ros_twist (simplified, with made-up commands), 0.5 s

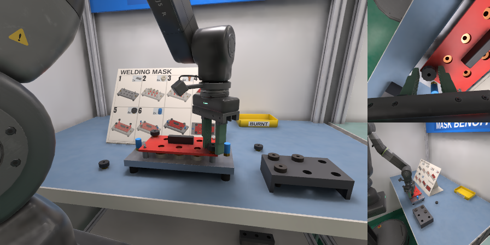R 416 -157 83, 0 0 -100, 67 74 0, 36. Base. Camera -9 -212 265, 92 28 -28, 28 -96 -2

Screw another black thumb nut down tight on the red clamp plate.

twist: {linear: {x: -0.001, y: 0.001, z: 0.001}, angular: {x: 0.00, y: 0.01, z: 0.07}}
gripper: {position: 0.000}
cmd_vel: {linear: {x: 0.000, y: 0.000}, angular: {z: 0.000}}
